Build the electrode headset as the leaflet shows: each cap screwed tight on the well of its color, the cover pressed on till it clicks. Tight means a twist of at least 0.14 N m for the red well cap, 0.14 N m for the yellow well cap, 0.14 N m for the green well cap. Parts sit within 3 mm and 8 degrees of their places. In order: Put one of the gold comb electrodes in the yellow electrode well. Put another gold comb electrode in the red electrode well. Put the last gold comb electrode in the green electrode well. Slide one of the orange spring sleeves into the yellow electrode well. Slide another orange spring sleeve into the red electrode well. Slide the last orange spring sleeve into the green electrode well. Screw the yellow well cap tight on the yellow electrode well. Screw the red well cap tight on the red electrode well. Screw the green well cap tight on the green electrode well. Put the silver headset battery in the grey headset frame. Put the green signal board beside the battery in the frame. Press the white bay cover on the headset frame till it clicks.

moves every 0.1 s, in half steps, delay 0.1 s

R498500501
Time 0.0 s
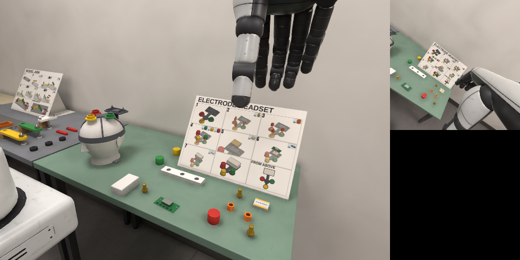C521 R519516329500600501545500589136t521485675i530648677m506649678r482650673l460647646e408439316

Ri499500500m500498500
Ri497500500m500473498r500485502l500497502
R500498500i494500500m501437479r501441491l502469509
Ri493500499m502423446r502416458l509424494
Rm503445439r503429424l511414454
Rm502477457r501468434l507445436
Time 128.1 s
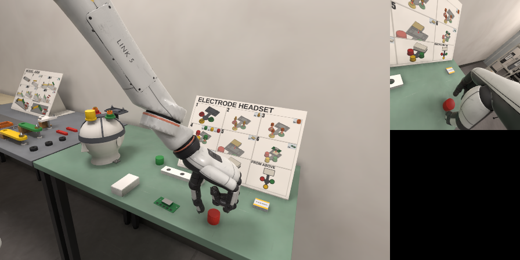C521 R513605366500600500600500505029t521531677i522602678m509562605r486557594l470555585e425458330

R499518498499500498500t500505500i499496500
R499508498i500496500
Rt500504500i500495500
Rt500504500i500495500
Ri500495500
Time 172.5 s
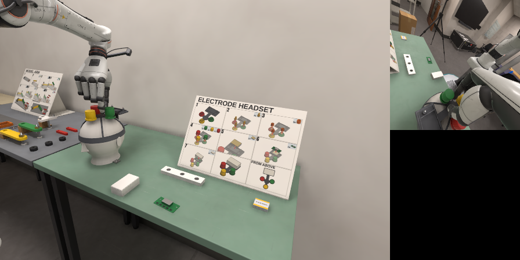C521 R410562450501600499512499401001t522551674i522586677m509561598r486558588l470556580e387485382

R553492463i498509502m500501508r500498505l500499502
R567494469t501488503i499511502r500500503l500499502
R563500478t507500500i499503500r500501502l500500502
R540504495t509511499i500499500r500501502
R508502512t505514498l500500503
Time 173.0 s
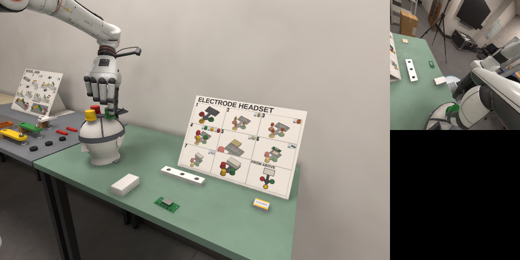C521 R423561444500600500513500401023t521534678i521593678m509562605r486557592l470556583e391478377

R473500528t501506499
R451500531t499501500
R442500522t498499500
R445500510
R465502496i501490498
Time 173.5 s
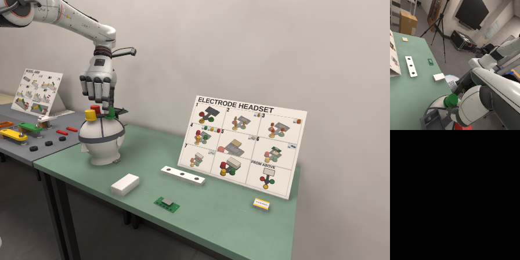C521 R413561450501600499513499401017t522542676i521599680m509562606r486557594l469556585e389485381

R496502477i501490498
R530498464i500496499
R552494461i499500500
R559494471
R558498482i500502500
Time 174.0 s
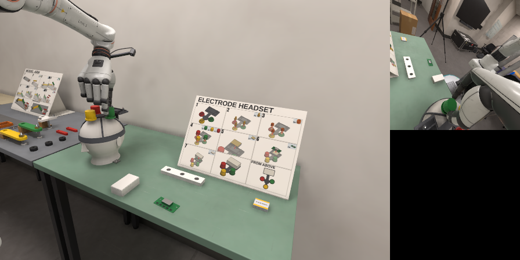C521 R417562445500600500513500401025t515530678i522590678m509562605r486557594l469556585e389478377

R539500498t508517498i500501500
R505498515t504518497
R468498532
R444498536t499500500
R437500526t497496501
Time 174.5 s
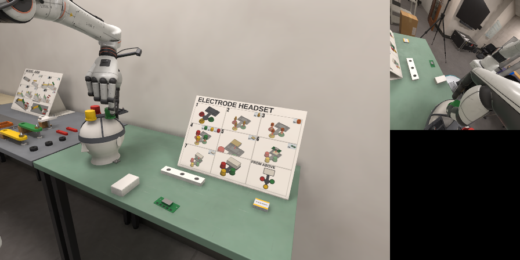C521 R419561449500600500513500401009t525547675i522592678m509562606r486557594l469556585e391483380

R439500517
R462502500t499497501i501488499
R495500480i501490498
R531496462i500498499
R555496457i500501500
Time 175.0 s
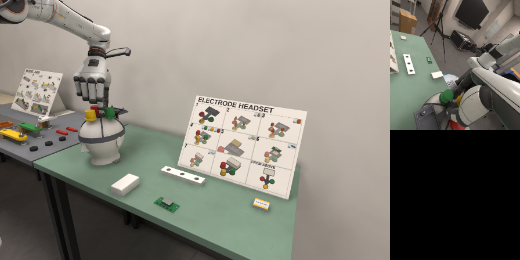C521 R411562449501600500513500401013t521541677i522589678m509562605r486557594l469556585e386483381

R560496468i499503501
R555498481
R537502494t506515498
R508500512t504517497
R473500528t502512497
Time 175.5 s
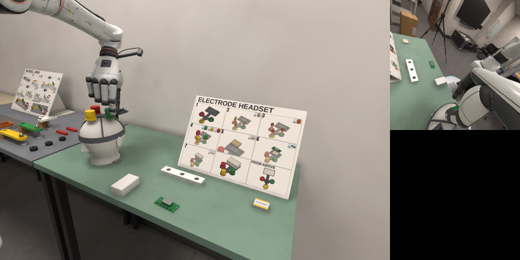C521 R423562445500600500513500401016t522539677i521591678m509562606r486557594l469556585e392478377

R450500534
R440500527t498503499
R441498516t497501500i500496499
R463500497t498496501i501488498
R496500477t498495502i501490498
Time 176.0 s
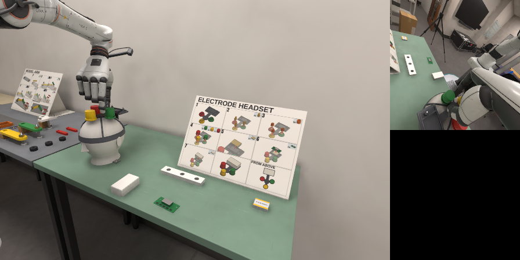C521 R410562451501600499513499401010t522547675i521595679m509562605r486557594l469556585e387485382

R530498464t499495501i500497499
R552496459i500501500
R558498467
R558500478t506507499
R538502496t508516498
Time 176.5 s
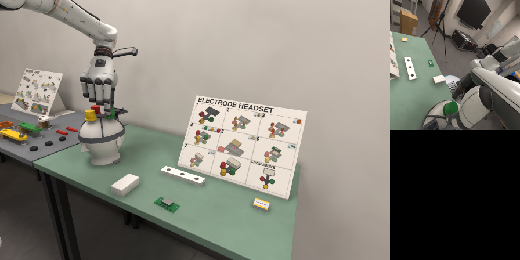C521 R420561444500600501513501401028t517527678i522590678m509562606r486557594l469556585e390477376

R506502513t505519497
R471498528t502512498
R450496534
R442498527t498502500
R444500512t496501500
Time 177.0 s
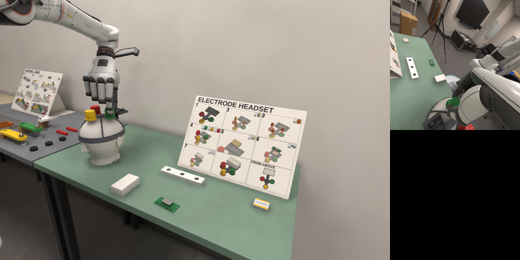C521 R417561449501600499512499401011t526547676i521598679m509562606r486557594l469556585e390484381

R463502495t496499500i500490498
R495502478t498495501i501490498
R527498463t499494501i500496499
R553496456i500500501
R562496467i500502501
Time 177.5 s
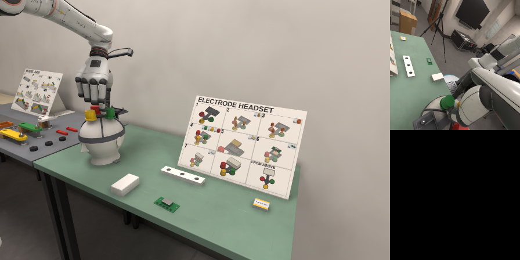C521 R414562446500600500513500401016t517538677i522589677m509562605r486557594l469556585e387479378

R564498482t508509499
R543500498t511519498
R507500515t506520497i499500500
R469498534t501506499
R447500537t498499501
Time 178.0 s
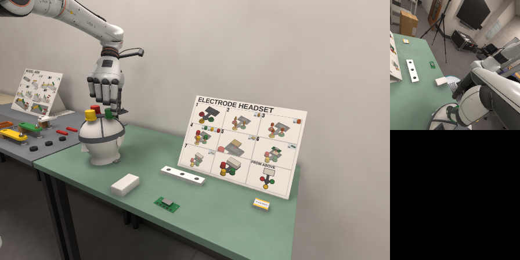C521 R423562446500600500513500401010t524545676i522591678m509562605r486557594l469556585e392480378

R438502528t497496501
R441502516t497496501
R460502499t499498500i501489498
R489502481i502490498
R502498479
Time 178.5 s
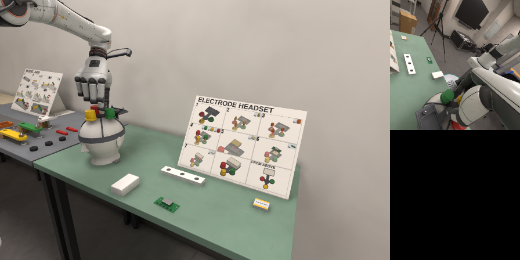C521 R410562450501600499513499401014t521542677i521591678m509562605r486557594l469556585e387484382

Ri499500500
Ri499502500
hold
R506498493i500501500
R528496479
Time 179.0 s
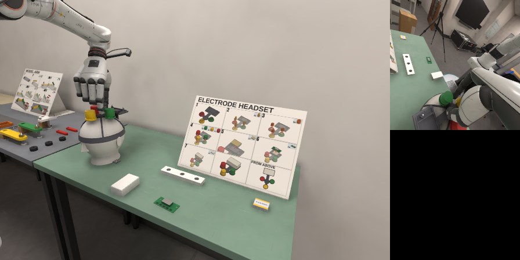C521 R410562448500600500513500401013t521542677i522591678m509562606r486557594l469556585e386481380

R550494466
R560496468
R559498480t506508499
R539502498t508517498
R505502515t505519497
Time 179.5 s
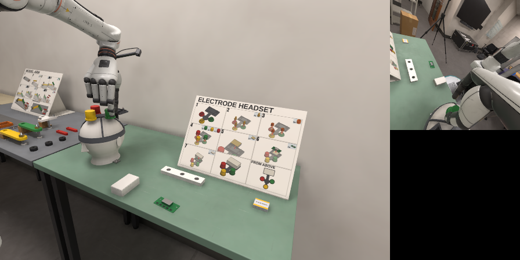C521 R423562444500600500513500401022t521533678i522591678m509562606r486557594l469556585e391477376

R468500532t502512498
R446500540t500504499
R436502533
R438502517t497498500
R462502500t498495501i501487498
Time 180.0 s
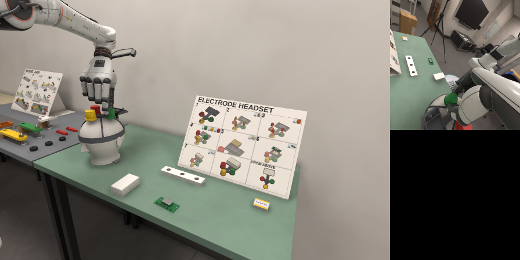C521 R413562451500600499513499401013t524547675i520602679m509562606r486557594l469556585e388486382

R497498479t498495501i501489498
R533496461i500497500
R554496454i499501500
R560498464
R559498480
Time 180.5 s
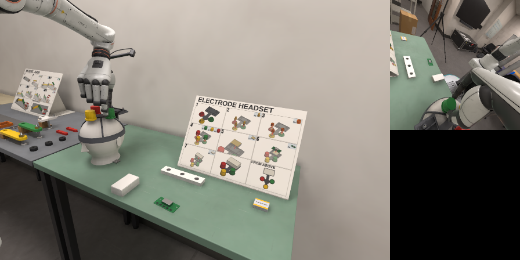C521 R416562445500600501513501401023t516532678i521590678m509562605r486557594l469556585e388478378

R539500498t507515498i500501500
R512500517t509520498
R470498531t504514498
R447500537t501503500
R436500529t498498500
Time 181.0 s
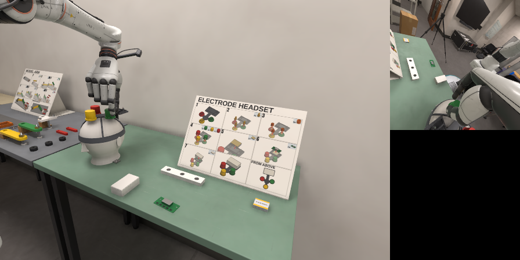C521 R419562449500600500513500401009t525547676i522592678m509562606r486557594l469556585e391483380

R436502514t497495500i499495499
R453502497t498496500i500487498
R493498479i501488498
R528498461i500497500
R547498459i500501500
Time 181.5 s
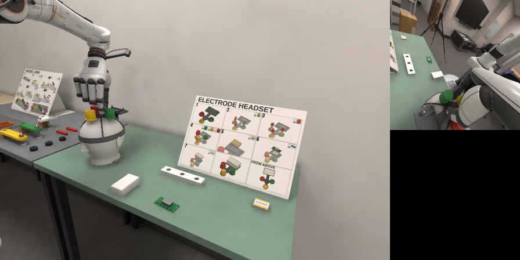C521 R411563449501600500513500401012t522542676i522589678m509562605r486557594l469556585e386483381

R532494483
R513494509t504503500i500498500
R503496512
R502498504i500497501
Rt502508499i501495499m500500499l501500499
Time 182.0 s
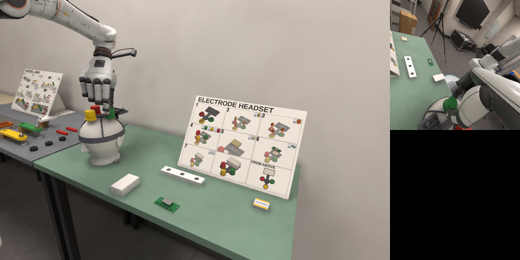C521 R416562447500600500513500401017t520538677i522590678m509562605r486557594l469556585e389481379

Rt502518496i502485495m500500496r500501496l501500496
Rt503527492i504475490m500499495r500500496
Rt503529491i504474490m500500495r500500496l501501496
R501498497i505473490m500500495r500500496l501501496
Rm500500496r500501496
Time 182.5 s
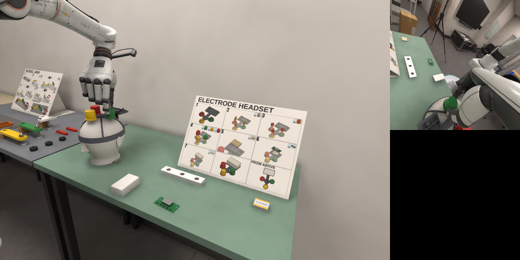C521 R416562447500600500513500401013t519541676i522589678m509562600r486557589l470556580e389481379

Rm500500496r500501496l500501497
Rm500500496r500501496l500501497
R503498497500502500500
R503498497500510500500m500500496r500501496l500501497
R504496498500518500500m500500496l500501497
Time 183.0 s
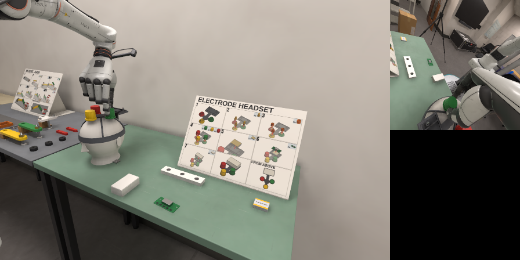C521 R416562447500600500511500401014t520541676i523589678m509563594r486558583l470558575e389481379

R504496498500522500500
R503496497500524500500m500501497r499502498l500501498
R503496497501524502500
R503496497501524502500t508528492
R501496497500526500500
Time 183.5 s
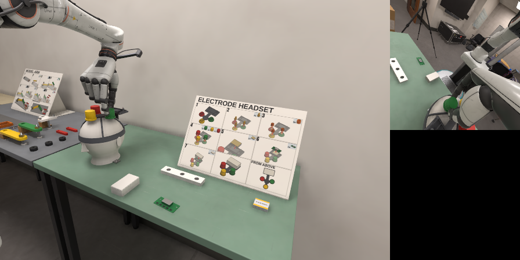C521 R416562447500600499490499401014t515541676i524589678m510564589r486560580l469560572e392485381

R499496498500528500500t511528492r500501499
R499496498503528501500
R499496498503528501500t513528492i502474491
R499496498501522502500
R501496497501516502500
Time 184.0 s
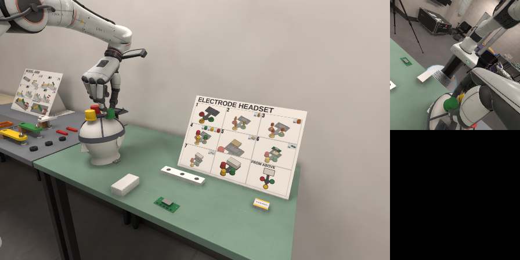C521 R416562448501600499466499406013t514541676i523589678m510564589r486561579l469560572e396487381

R499496498501512502500t515528492
R499498498500498500500
hold
hold
R501498497t516528492
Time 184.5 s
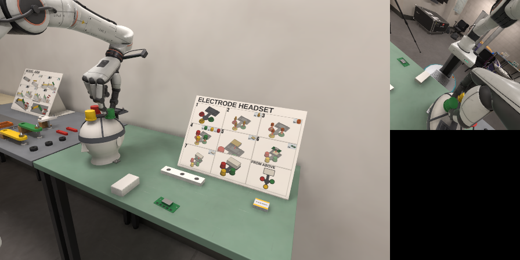C521 R416562447500600499464499407013t514541676i523589678m510564589r486561579l469560572e396488382

hold
Rt514523494i502479493
Rt505509499i500492498
Rt500499500i500501500
Rt500499500i500501500
R499496498t500499500i500502500
R500494496t501498500i500502500
R500490496t501495500i500504500m500500502r500499501l500499501
R500482496t505494500i499506500m500499508r500498506l501498505
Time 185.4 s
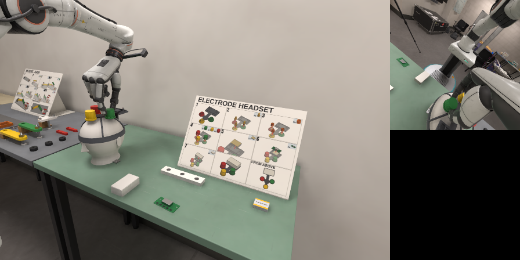C521 R416561447500600499463499407019t514538676i523592678m510564589r486561579l469560572e396488381

R500474496t506496500r500498505l501496506
R499470494t505499500m499500509r500498509l501498507
R499474494502500499500t503501500m499500504r500500506l500499504
R499484494m500500503r500500505
Rm500500503r500500503l500500502
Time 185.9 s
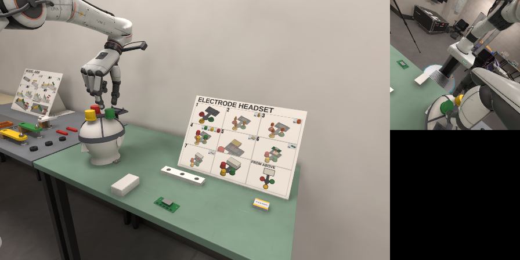C521 R416555447501600500463500407025t520534676i522599678m509562599r486558589l469556580e396486380

Rt501500500r500500503l501500502
Rm500500503r500500503l501500502
Rm500500503r500499502l501500503
Rm500500503
Rt500499500i499502500
Rt500490502i499513502
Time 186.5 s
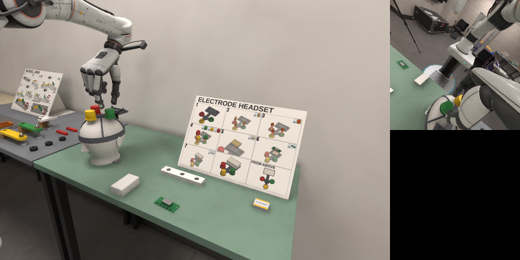C521 R416555447501600500463500407025t521534676i522599678m509562604r486557594l470556584e396485380

Rt500474503i499530502
Rt500459500i500537500
Rt501466498i501534496
Rt501475496i501520496
hold
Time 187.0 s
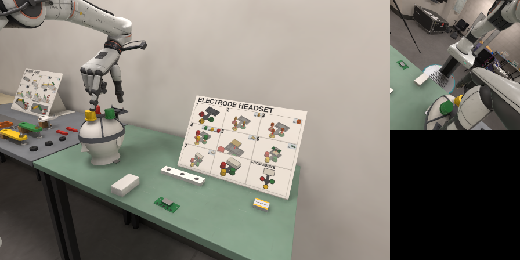C521 R416555447501600500463500407089t521492677i521643678m509562605r486557594l470556584e396485380

Ri500503499
hold
hold
hold
R510488484500492500500t500509501i500496501
R524482467498484501500t500515502i500490502
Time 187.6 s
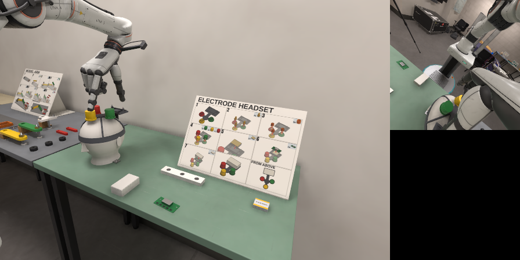C521 R416555447501600500464500407099t522484675i521648676m509562605r486557594l470556584e396485380

R538486448498476501500t500515501i500489501
R547496435500470500500t500512500i500488500
R551500433500466500500t500511500i500488500
R552502437498464501500t500512500i500487500
R554506440497464499500t500513500i500487500
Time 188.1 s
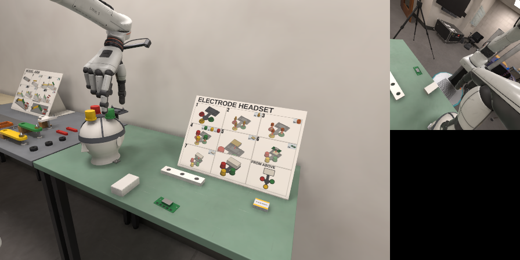C521 R428553432500600500490500400068t522506677i522629678m509562605r486557594l470556584e396471370

R557506441499464498500t500511500i500488500
R556506444499464498500t500508498i500488494
R554504445497464499500t500508493i500488488
R555504447497464499500t500509485i502488480
R556506448499464498500t500508485i500496491
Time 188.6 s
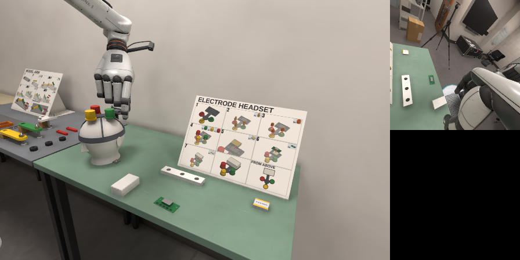C521 R443555417499600500525500403040t522523672i522607669m509562605r486557594l470556584e395459358

R555506453499464498500t500503491i501497491
R554506455498464496500t501505491i499501501
R555506457498464496500t501503494i501497496
R554506460499464498500t503502496
R556508464499464498500t502500499
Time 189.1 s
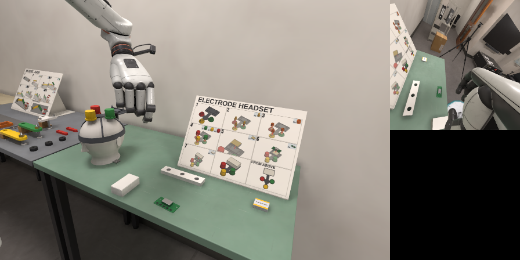C521 R458558405499600500557500418028t523532655i523601658m509562605r486557594l470556584e395451346

R557510465501464497500
R557512465501464497500t499500500
R556512464501464497500t498500500
R556510468501464497500
R557510470501464497500
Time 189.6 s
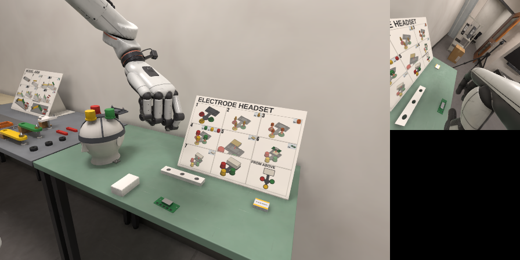C521 R474562397499600500582501442028t524532655i523600656m509562605r486557594l470556584e395447337

R557512470501464497500
R558514469501464497500
R560514473501464497500
R563512478501464497500
R565516479501464497500
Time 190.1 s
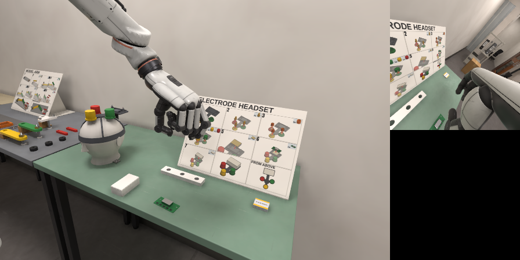C521 R490566390498600500597501474028t523532655i523600656m509562605r486557594l470556584e398445330

R564518477501464497500
R564520475503464497500
R563522478503464497500
R563524480501464497500
R562522483501466497500
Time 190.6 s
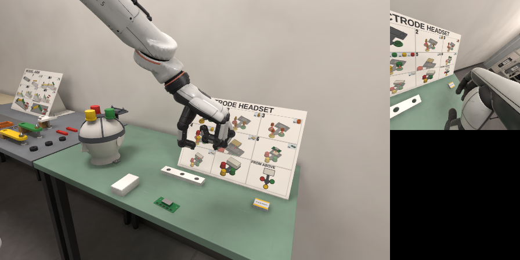C521 R507572384498600499600502509028t523532655i523600656m509562605r486557594l470556584e406447328

R555518486503470497500
R546516490503474497500
R543514494501478497500
R541514494501480497500
R538512496502480499500
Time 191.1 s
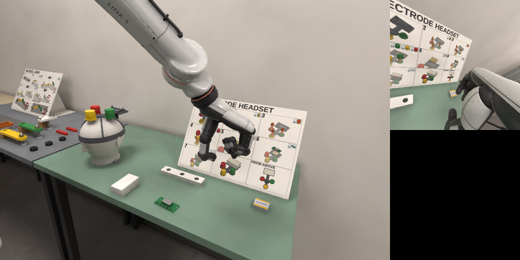C521 R521578382499600499594501535028t523532655i523600656m509562605r486557594l470556584e417452327

R535512495502482499500
R535512495504482498500
R534516493504480498500
R534520493502480499500
R534524493502480499500
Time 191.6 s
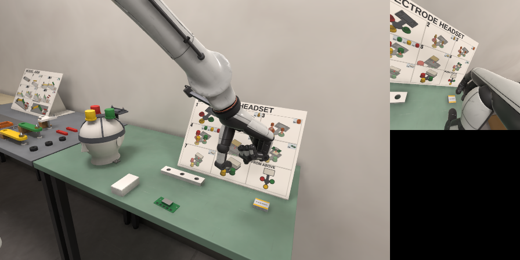C521 R530583381499600499586501552028t523532655i523600656m509562605r486557594l470556584e426458327

R540528495501476497500
R549534497502470499500
R556544498502466499500
R556554498504464498500
R548562498504464498500
